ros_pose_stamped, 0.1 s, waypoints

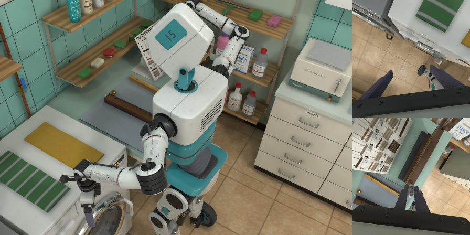R 382 -520 1093, -1 0 -100, -91 -40 1, 21. L 150 517 947, 0 0 -100, 64 -77 -1, 128. Base. Camera -519 990 2254, 38 -60 -71, -82 -57 5
right_pose: {position: {x: 0.3820, y: -0.5196, z: 1.0926}, orientation: {x: 0.838, y: -0.546, z: -0.003, w: 0.002}}
right_gripper: {position: 0.0207}
left_pose: {position: {x: 0.1495, y: 0.5174, z: 0.9469}, orientation: {x: -0.939, y: -0.343, z: 0.001, w: 0.002}}
left_gripper: {position: 0.1280}
base: {forward: 0.0000, left: 0.0000, turn_left: 0.000}

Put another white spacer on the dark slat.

right_pose: {position: {x: 0.3821, y: -0.5199, z: 1.0516}, orientation: {x: 0.838, y: -0.546, z: 0.001, w: -0.002}}
right_gripper: {position: 0.0004}
left_pose: {position: {x: 0.1495, y: 0.5173, z: 0.9469}, orientation: {x: -0.941, y: -0.338, z: 0.002, w: 0.002}}
base: {forward: -0.0001, left: 0.0000, turn_left: 0.000}
